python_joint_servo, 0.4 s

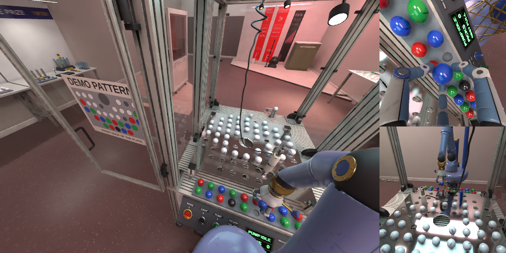R joints 17 16 4 136 -2 27 -130, 368 -69 95, 2 0 -100, -48 88 -1, 38, tips 0 -28 146, 23 14 146, -22 13 145. Torso joints 542. Base. Head 20 39. Camera 20 181 778, 73 27 -63, 34 -94 0
arm.servo_j([0.298, 0.285, 0.078, 2.376, -0.033, 0.466, -2.264])
arm.gripper.move(0.038)
arm.move_thumb(0.000, -0.028, 0.146)
arm.move_index(0.023, 0.014, 0.146)
arm.move_middle(-0.022, 0.013, 0.145)
torso.move(0.542)
base.move(0.000, 0.000, 0.000)
head.move(0.351, 0.680)

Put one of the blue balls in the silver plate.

arm.servo_j([0.361, 0.384, 0.086, 2.065, 0.035, 0.660, -2.275])
arm.gripper.move(0.023)
arm.move_thumb(0.000, -0.021, 0.143)
arm.move_index(0.015, 0.009, 0.143)
arm.move_middle(-0.014, 0.008, 0.142)
head.move(0.349, 0.682)
